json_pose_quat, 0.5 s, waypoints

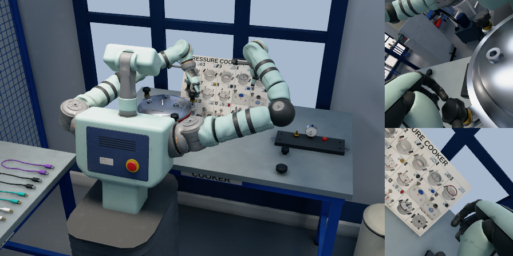R 473 -379 1141, 0 1 -100, 100 -5 0, 28, tips 13 11 90, 13 67 91, 5 36 62. L 508 -110 1033, 0 0 -100, 65 76 0, 22, tips 14 -15 91, 14 -62 92, 5 -38 53. Base. Camera -1154 -606 1924, 82 25 -52, 28 -96 -1
{"right": {"position": [0.473, -0.379, 1.141], "rotation": [0.001, -0.725, -0.689, -0.002], "gripper": 0.028, "thumb": [0.013, 0.011, 0.090], "index": [0.013, 0.067, 0.091], "middle": [0.005, 0.036, 0.062]}, "left": {"position": [0.508, -0.110, 1.033], "rotation": [0.001, 0.349, 0.937, -0.002], "gripper": 0.022, "thumb": [0.014, -0.015, 0.091], "index": [0.014, -0.062, 0.092], "middle": [0.005, -0.038, 0.053]}, "base": [0.000, 0.000, 0.000]}

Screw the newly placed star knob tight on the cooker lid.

{"right": {"position": [0.473, -0.378, 1.141]}, "left": {"position": [0.509, -0.108, 1.033], "rotation": [0.002, -0.171, 0.985, 0.003], "gripper": 0.025, "thumb": [0.014, -0.014, 0.091], "index": [0.014, -0.064, 0.092], "middle": [0.005, -0.037, 0.058]}}
